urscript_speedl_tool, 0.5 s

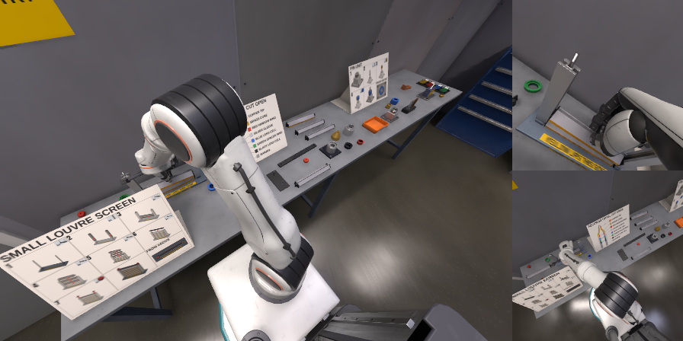R -406 692 499, 1 100 3, -51 -2 86, 0, tips 19 56 176, 32 74 176, 9 76 176, -15 61 79, -31 60 72. Base. Head -34 52. Camera 778, 0 79 62, 100 0 0

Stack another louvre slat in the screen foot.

speedl(in_tool([0.007, 0.003, -0.013, 0.01, -0.08, 0.01]), a=5)
rq_move(254)
set_thumb([0.000, 0.000, 0.000])
set_index([0.000, 0.000, 0.000])
set_middle([0.000, 0.000, 0.000])
set_ring([0.000, 0.000, 0.000])
set_little([0.000, 0.000, 0.000])
set_base([0.000, 0.000, 0.000])
set_head([0.00, 0.00])
